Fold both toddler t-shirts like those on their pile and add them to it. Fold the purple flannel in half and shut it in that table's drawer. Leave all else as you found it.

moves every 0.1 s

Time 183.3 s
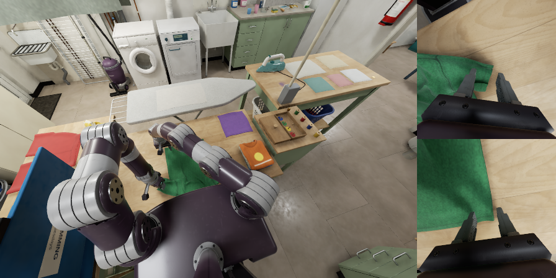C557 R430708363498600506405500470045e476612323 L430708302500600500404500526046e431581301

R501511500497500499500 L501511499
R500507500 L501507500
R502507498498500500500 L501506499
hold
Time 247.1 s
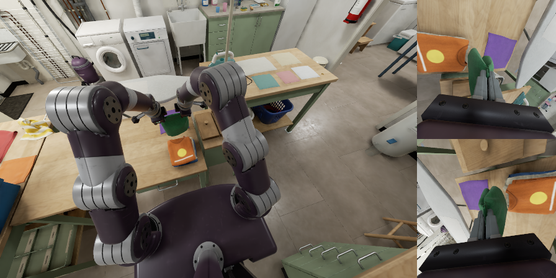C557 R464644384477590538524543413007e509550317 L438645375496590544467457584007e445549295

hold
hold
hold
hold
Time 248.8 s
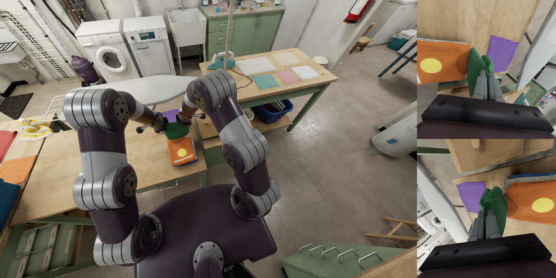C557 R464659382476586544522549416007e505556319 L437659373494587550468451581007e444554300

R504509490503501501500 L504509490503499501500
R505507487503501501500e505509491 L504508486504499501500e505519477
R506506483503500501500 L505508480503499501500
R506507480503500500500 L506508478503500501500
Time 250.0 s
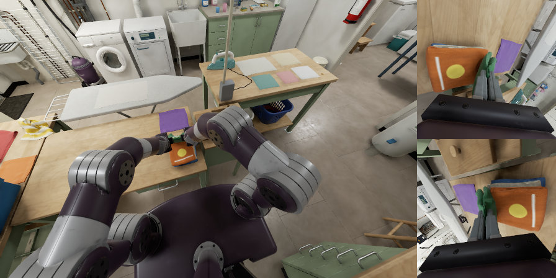C557 R470668363474580555519560422007e514567300 L443668354489580560469440574007e449570273

R505508487502501501500 L504508487502500500500e502497501
R506509484503501501500e504506492 L506509484503500501500e503499500
R506510484503500501500 L506510484504500501500e504502500
R505512485503500501500e503505495 L505511486504500501500e503504500
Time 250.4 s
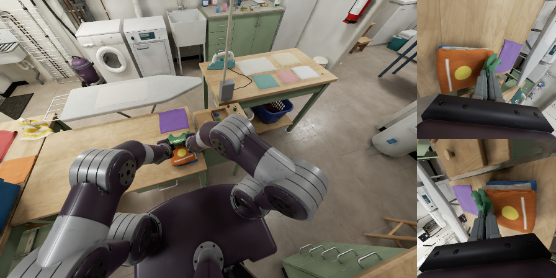C557 R472672357473577558518563424007e516570296 L445672348488577563470437572007e450569273

R504513487503500501500e499504499 L504513486503500501500e503506501
R504513487503501501500 L504513487503499501500e504506503
R504515487504501501500e497506497 L504516486503499501500e504508506
R504515488504500501500e496506499 L504516487503500501500e505509508
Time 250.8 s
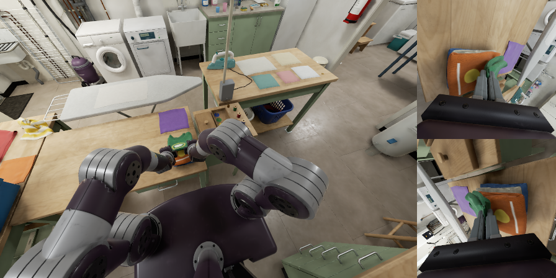C557 R474678352472574561516566427007e514573295 L447678343487574566470434569007e452572274

R503515489503500501500e494512500 L503514489503500501500e505508511
R503514491503500501500e493512501 L503514491503499501500e505510512
R503512493503500501500e492510502 L502512493503499501500e505510511
R503512494e494505502 L501511494e504510509
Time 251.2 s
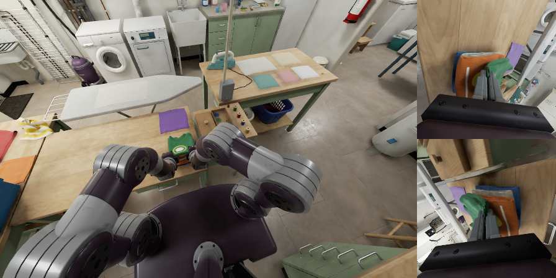C557 R475684349471571564516569429007e511577295 L448683339485571568471431566007e454575279

R502511496502500500500 L501511495502500500500
R501510496 L501510495e503509508
R501509496502501501500e492508504 L501509496e503508510
R501508496e491507505 L501508497501500501500e503508510
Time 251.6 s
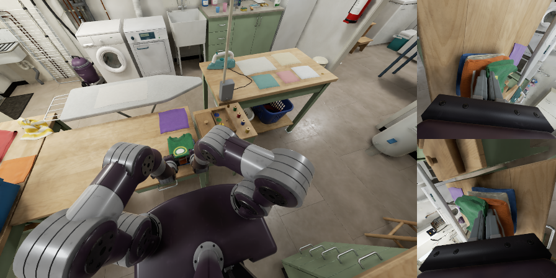C557 R475688347471570565515571431007e508581297 L449688338485571569471430565007e455579283

R501506497e493505504 L500507497502500501500e503507508
R501503499501500500500e495504503 L500504498
R501501499
R501500499501500500500
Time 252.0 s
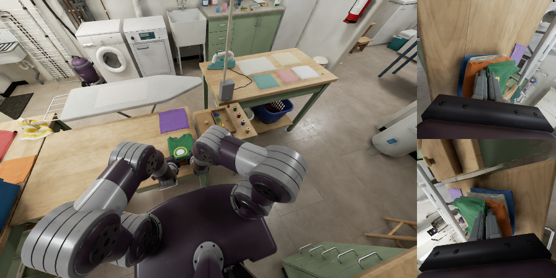C557 R475690347471570566515571431007e506583298 L449690337485569570471429564007e456582285

hold
hold
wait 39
R500499499501500500506 L500499499501500500506
hold
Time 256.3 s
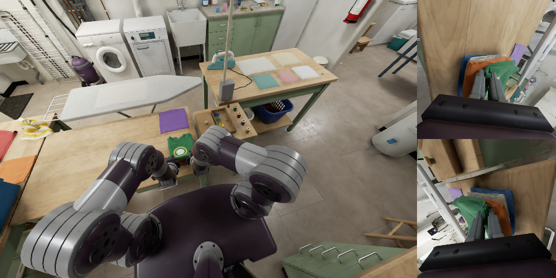C557 R475690347471569566515572432013e506583298 L449690337485569571471428564013e455582285

Le501499505
R501499499
R501499499500500500513 L501499499500500500513
Re498499502 L501499498
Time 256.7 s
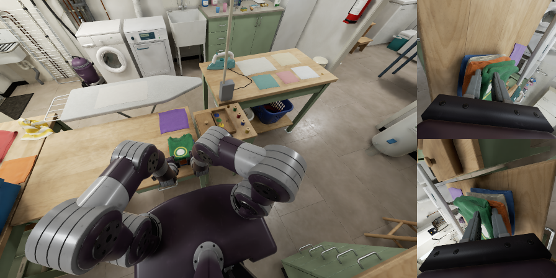C557 R475690347471569566515572432026e506584297 L449690337485569571471428564026e456582286

R501499497 L501498497
R501499495498500500500 L501499495498500500500
R501499493497500500500 L502500493497500499500
R502499491496499499500 L503499491496500499500
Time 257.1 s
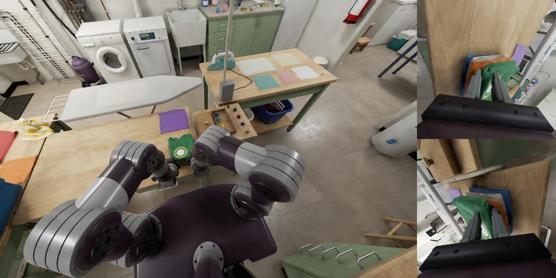C557 R476691345472571564515570430026e505583297 L449691335486571569470430566026e456581286

R504500488496499499500 L504499488496501499500
R504499486497500499500 L505499486496501499500
R504499484497500499500 L505500485497500499500
R504499485496499499500 L504500485497500499500
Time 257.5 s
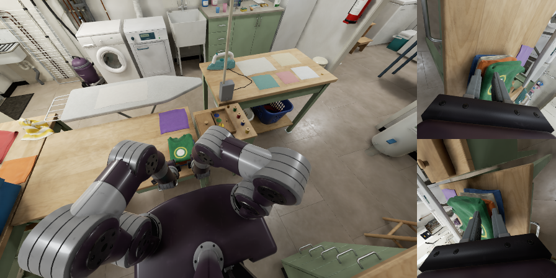C557 R477691339472575560517566426026e506580295 L451691330487575565470434569026e457579284

R505500486496499499500 L504500486496501499500
R505500489496500499500 L504500488496501499500
R504499491496500498500 L503499490496500499504
R503497493495499498500 L502497492495500498500
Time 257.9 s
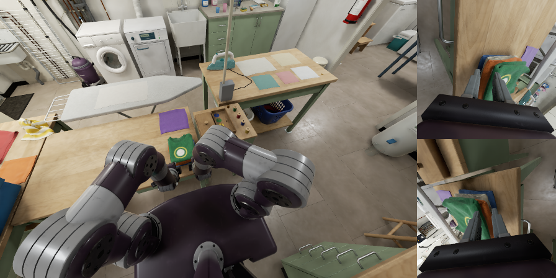C557 R479690335474579556519561423026e507578294 L453691325489579561469439573030e457577282

R503494495493499498505 L500494493493501498500
R504490496492499498500 L499490494492501498500
R505486497492499498500 L498486495492501497500
R505484497493499497500 L498483495493501497500
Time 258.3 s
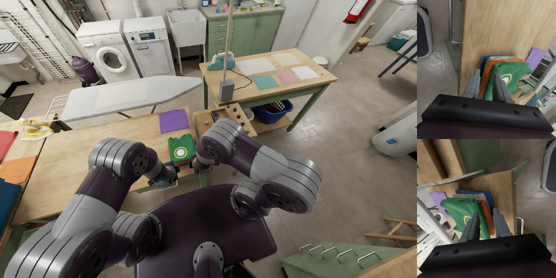C557 R481686333475585546522552417031e511572294 L452686323493585552468449580030e455570280

R505482497493500497500 L497482495493501498500
R505482498493500497500 L496482496492501498500
R504481500492499498500 L495481498492500498505
R504480504492499498500 L495480501492500498500
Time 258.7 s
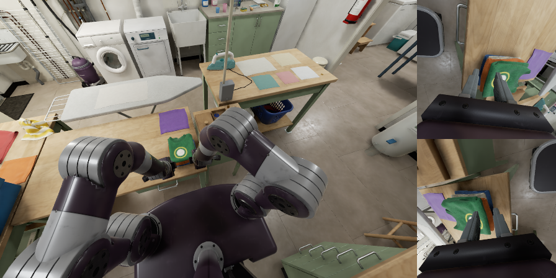C557 R483678333478590537524542412031e514563294 L450678321496590543467458585035e451561275

R504479507492499498505 L494479504492501498500
R503479510492499497500 L492478506492501498500
R502479512493500497500 L491479508493501498500
R501483511493500497500 L493484508492501498500
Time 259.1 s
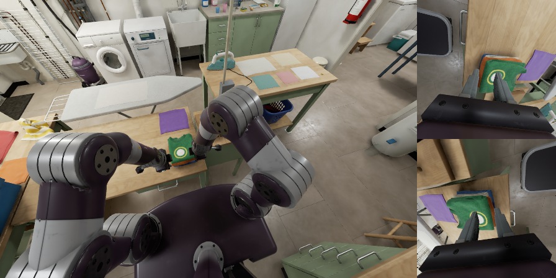C557 R484669337481594527526531409036e515553299 L447670324500594533468469589035e448554273

R501489508493500497500 L495488507493501498500
hold
R500500501499500500503 Le499497507
R501499499500500500500 L500499498500500500500
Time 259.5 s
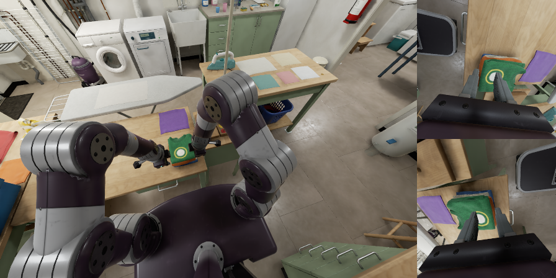C557 R484668338482596522527526407039e512549304 L446668325502596528468474591035e447551276

R501499499500500500496
hold
hold
hold
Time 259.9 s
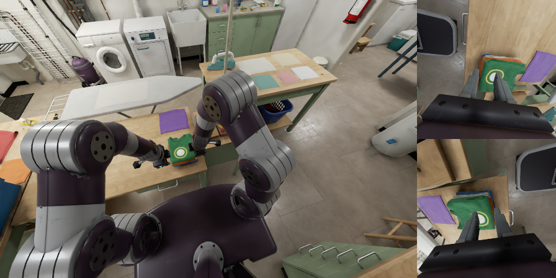C557 R484668338483596522527526407035e512549305 L446668325502596528468474591035e447551276

hold
L501499499
B505502500
B517506500
B533511500
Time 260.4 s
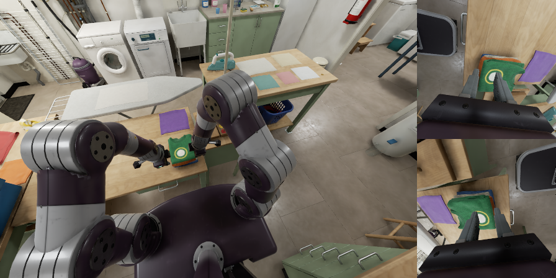C557 R483667339482596522527526407035e510549307 L446667326501596528468473591035e445551278

B544515500
R496502505 B547517500
B541515500
B529510500
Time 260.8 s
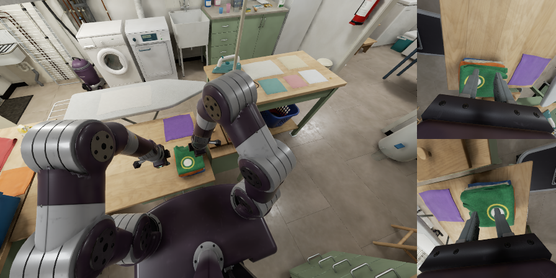C558 R485668337483596521527525407035e513548303 L447668324502596527468475591035e448551274

hold
hold
hold
hold
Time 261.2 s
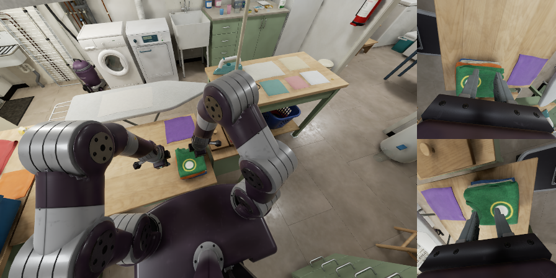C557 R484667338482596522527526407035e511548305 L446667325501596528468474591035e446551277

hold
hold
hold
hold
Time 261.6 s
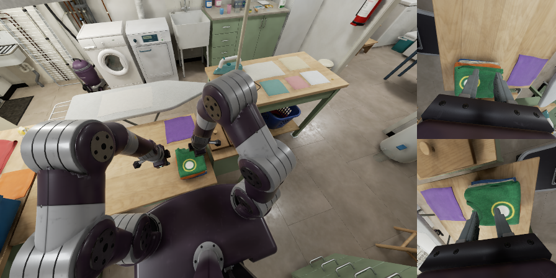C557 R484668338483596521527526407035e512548304 L446668325502596528468474591035e447551276

hold
hold
Le500497506
Le500495508
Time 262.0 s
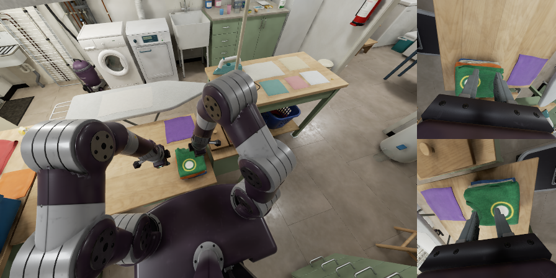C557 R484668338483596522527526407035e512549305 L446668325502596528468474591035e447551277

hold
hold
hold
R501498500500500500504 L500499499500500500505
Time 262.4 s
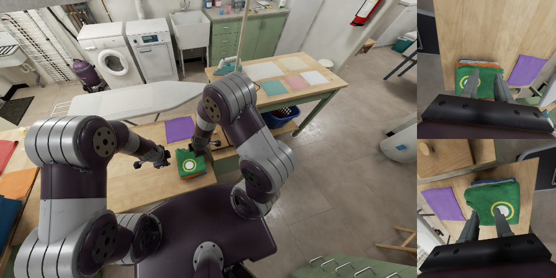C557 R484669338483596522527526407035e512549305 L446669325502596528468474591035e447551279

R503497503501500497500 L496498501499500503500
R507498507501500495503 L491497503498500505500
R510500511501500494500 L488498507498500506500
R512500514501500495500 L485498509498500505500
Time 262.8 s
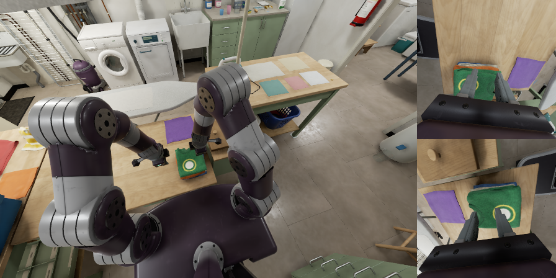C557 R486668341488597523529525408038e509547310 L443668327497597526469474592040e446547287

R512498514502500495500 L485498507498499505500
R511497512502500495500 L486498506498499506500
R509497511501500494505e503503500 L488498506498500506500e500504501
R507497514500500495500 L489497509497500505500
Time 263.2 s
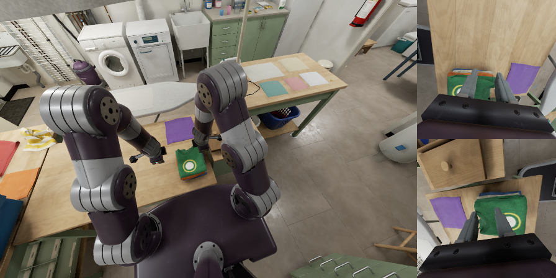C557 R491669347494597525530526408038e508548313 L437669330490597524471474592040e445547293

R506500514498500496500e507508501 L489500509496500502500e497509497
R503498517496500497497e507508502 L490498513495499500500e495508498
R502501516495500497500 L491501513494500499500
R500498517495500498500 L493497515493500498500
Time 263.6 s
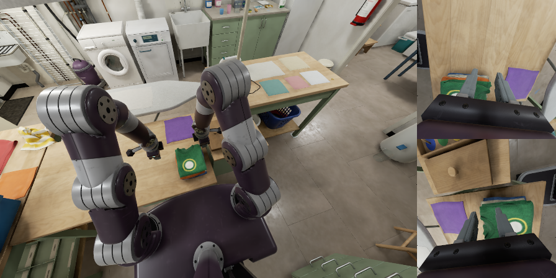C557 R493667354499598521531520407040e511548315 L432667334487598517470479593040e443548293

R500500518495500498500 L494498517495500498500
R500502518495500498500 L493502516495500499500
R499502519496500498500 L494502517496500499500
R498502519497500499500 L496502517496500500500
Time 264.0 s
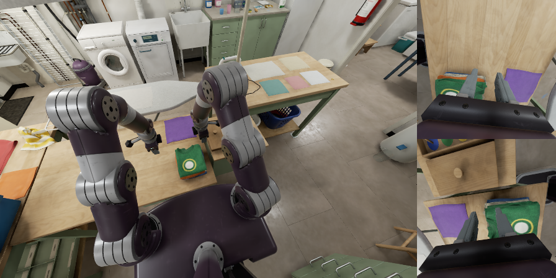C557 R492667362502599514532512406040e510552320 L429667341490599510470488595040e441552298

R496502518498500500500 L497502518498500500500
R494502518498500500500 L499503520499500499500
R491504518 L501505522
R488506519499500501500 L503506523500500498500
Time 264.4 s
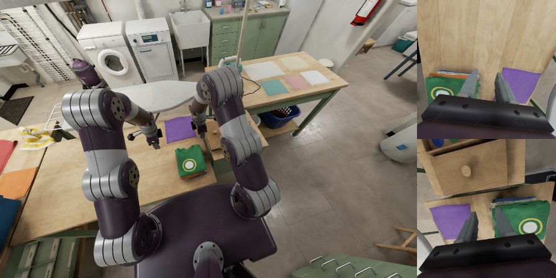C557 R489669369503599510532509406040e509557325 L429669350491599507470491595040e440557303

R487508518 L504507523500500498500
R487508517499500501500 L504508522
R487509516499500501500 L504508521500500499500
R487510516500500502504 L504509520500500499504
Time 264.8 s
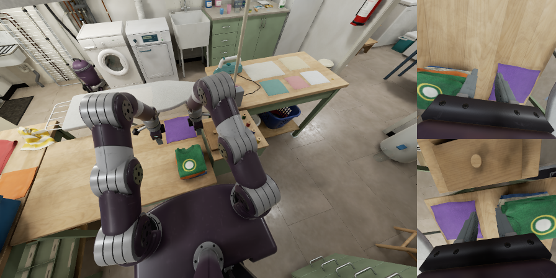C557 R484673377502600508532507405040e506565330 L430672360493600506469492595040e440564309

R487512515 L504512520501500499500
R487515516501500502500 L503516521502500499500
R487519516 L503519522
R487522516502500502500 L503522521502500499500
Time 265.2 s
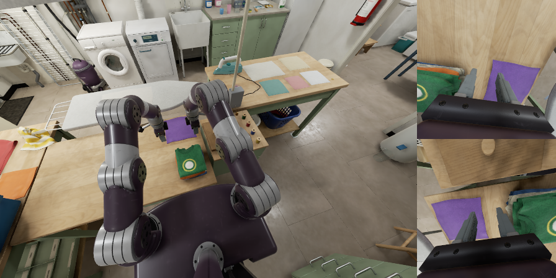C557 R478679384500600508531508405044e503574335 L431679369495600507469492595044e440574315

R487524515 L503524520503500500500
R487524514502500502500 L502524519503500500504
R488522512502500502500 L502522516503500500500
R490519510502500502505 L502519514503500499500
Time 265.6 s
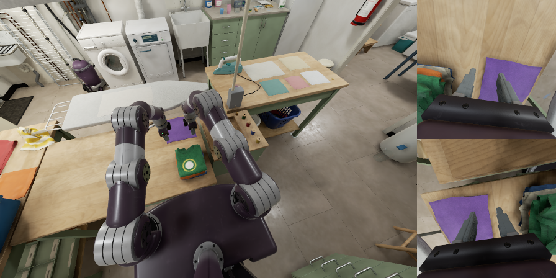C557 R472690390498599510531510405044e500586339 L432689377495599509469490595048e441586319

R493514507502500502500 L502513510
R496508504502500501497 L501508505502500500500
R498503501 L501503502502500500500
hold
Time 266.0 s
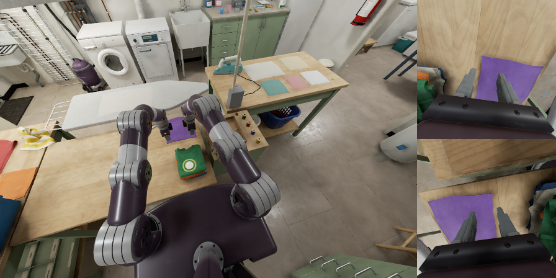C557 R470694392496599512531512406046e499591340 L433694380496599511469488594048e441591321

L500499499500500500503
L500499499500500500500
L500499499500500500495
hold
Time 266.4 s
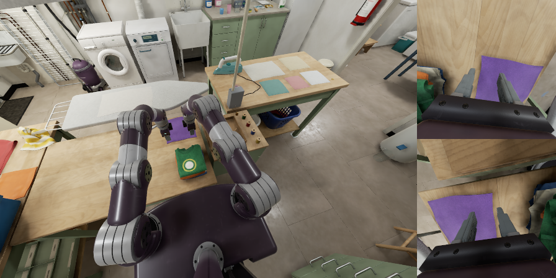C557 R470694392496599512531512406046e499591340 L432694380496599511469488594046e441591321

hold
R501504499499500500503 L500503499
R502509500498500500497 L499509499499500499500
R503516500498500500500 L498516499498500499500
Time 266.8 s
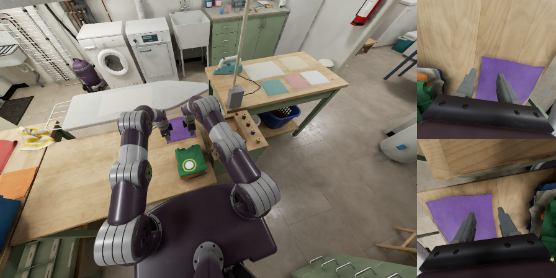C557 R470696393497599510531511406043e499593341 L432695380496599511469489594046e440593322

R503520500498500500500 L498520499497500499496
R503521500498500499500 L498520498
R502518500498500499500 L498518498498500500500
R502514499 L499514499
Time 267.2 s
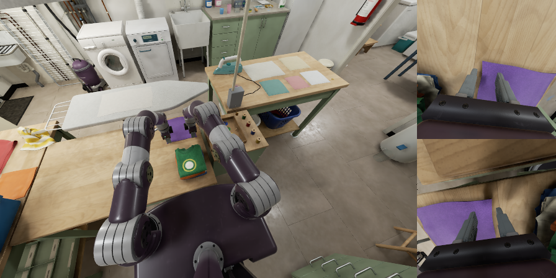C557 R471705393498600507531507405043e499602342 L431704380497600507469493595042e439601323

R501511499499500500503 L500512498499500500500
R501509499 L500509498499500499500
R500508499499500500496 L500508499
R500508499 L500507500
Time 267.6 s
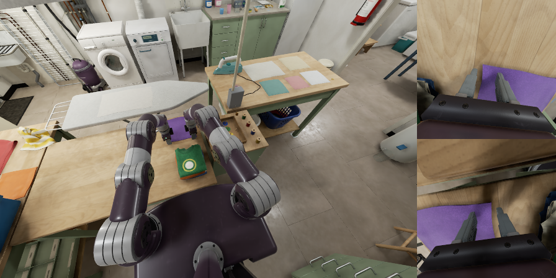C557 R472709393498600505531505405042e499607343 L431709380498600505469495595042e439607323

R500506499 L500506499499500500500
R501504499499500500500 L501504499
R501502499 L501502499499500500500
R501502499499500499500 L500501499
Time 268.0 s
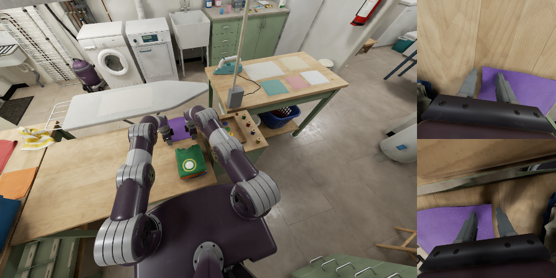C557 R471711393498600504531505405042e499610343 L431711380498600504469496595042e439610324

hold
hold
hold
R501502499500500500494 L500500500500500500494
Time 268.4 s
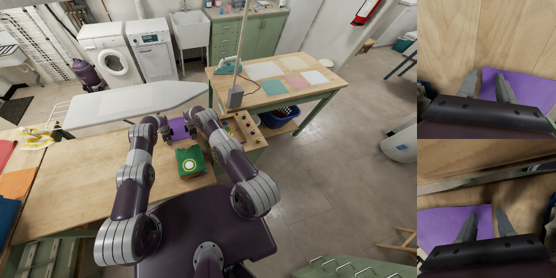C557 R471711394499600504531504405042e499611343 L431711381498600504469496595042e439611324

R500502500500500500488 L500500500500500500488
L500501500
R500502500499500500482 L500500500500500500494
L500500501
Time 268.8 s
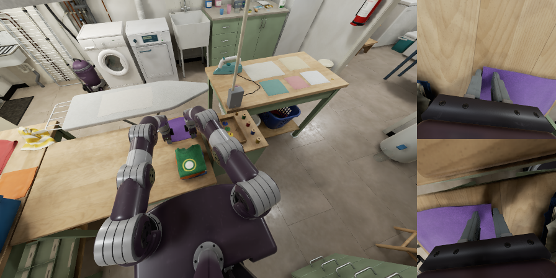C557 R471711395498600504531505405024e499612343 L431711381498600504469496595024e439611324

R501502499499500500487 L500500501500500500493
R501503499 L500500501
R501503499499500500494 L500500501500500500494
R501503500
